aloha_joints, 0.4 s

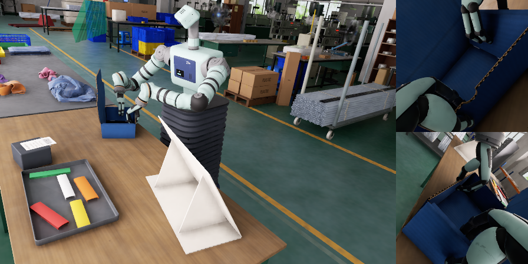R joints 28 36 -21 116 81 -91 14, 450 -134 848, 3 3 -100, 55 83 4, 30, tips 13 20 104, 18 62 105, 3 63 105. L joints 66 38 -65 105 74 -84 67, 471 25 845, -13 10 -99, -80 58 16, 0, tips 12 -33 104, 18 -43 104, 3 -43 104. Torso joints 230. Base. Camera 1300 1231 1462, -68 -61 -40, -70 71 10
[1.153, 0.664, -1.126, 1.834, 1.289, -1.473, 1.175, 0.00, 0.012, -0.033, 0.104, 0.018, -0.043, 0.104, 0.003, -0.043, 0.104, 0.491, 0.633, -0.363, 2.025, 1.407, -1.584, 0.252, 0.37, 0.013, 0.020, 0.104, 0.018, 0.062, 0.105, 0.003, 0.063, 0.105, 0.230, 0.000, 0.000, 0.000]

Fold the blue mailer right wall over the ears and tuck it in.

[1.148, 0.661, -1.132, 1.826, 1.285, -1.471, 1.172, 0.00, 0.019, -0.069, 0.080, 0.016, -0.025, 0.094, 0.005, -0.028, 0.095, 0.493, 0.633, -0.363, 2.024, 1.408, -1.585, 0.252, 0.13, 0.014, 0.029, 0.102, 0.017, 0.053, 0.104, 0.003, 0.056, 0.104, 0.229, 0.000, 0.000, 0.000]
